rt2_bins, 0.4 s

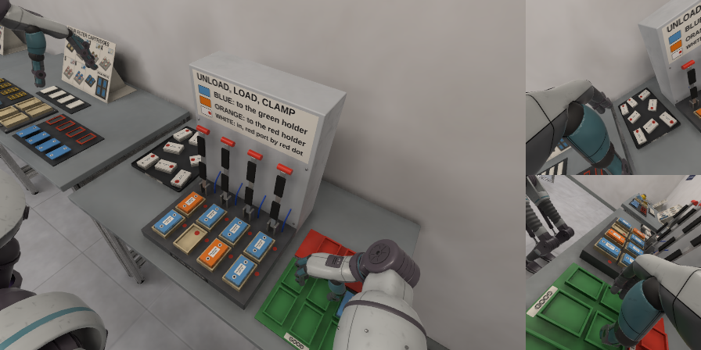R 589 -548 57, 1 -1 -100, 1 100 -1, 63, tips 21 16 153, 29 99 154, 5 99 154. L 556 270 441, 0 0 -100, -100 0 0, 119, tips 21 14 152, 30 -130 154, 6 -130 154. Base. Camera 224 -557 795, 62 35 -70, 54 -84 6

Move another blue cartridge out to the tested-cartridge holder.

0 102 207 139 128 128 128 121 128 128 128 128 128 128 128 128 128 128 128 128 128 128 128 0 128 128 128 128 128 128 128 128 128 128 128 128
